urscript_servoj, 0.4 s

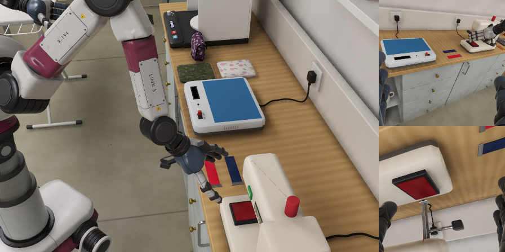R joints 151 28 -61 129 -40 34 -48, 291 -658 146, 42 -46 -78, 83 55 11, 122, tips 0 -66 145, 23 74 147, 0 74 147, -23 74 147. L joints 141 56 37 133 45 -17 -28, 426 48 346, 22 -95 -24, -96 -25 14, 126, tips 0 76 145, 23 -74 147, 0 -74 147, -23 -74 147. Torso joints 256. Camera -337 -1046 920, 62 47 -63, 60 -80 -1
servoj([2.6350, 0.4915, -1.0678, 2.2492, -0.7006, 0.5983, -0.8297]) # right
rq_move(8) # right
set_thumb([0.000, -0.066, 0.145]) # right
set_index([0.023, 0.074, 0.147]) # right
set_middle([0.000, 0.074, 0.147]) # right
set_ring([-0.023, 0.074, 0.147]) # right
servoj([2.4529, 0.9772, 0.6543, 2.3224, 0.7768, -0.2964, -0.4858]) # left
rq_move(0) # left
set_thumb([0.000, 0.076, 0.145]) # left
set_index([0.023, -0.074, 0.147]) # left
set_middle([0.000, -0.074, 0.147]) # left
set_ring([-0.023, -0.074, 0.147]) # left
set_torso([0.256])

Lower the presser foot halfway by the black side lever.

servoj([2.7908, 0.3746, -0.9497, 2.2329, -0.8218, 0.2697, -0.7036]) # right
set_index([0.023, 0.071, 0.147]) # right
set_middle([0.000, 0.073, 0.147]) # right
set_ring([-0.023, 0.073, 0.147]) # right
servoj([2.4541, 0.9772, 0.6525, 2.3217, 0.7760, -0.2976, -0.4850]) # left
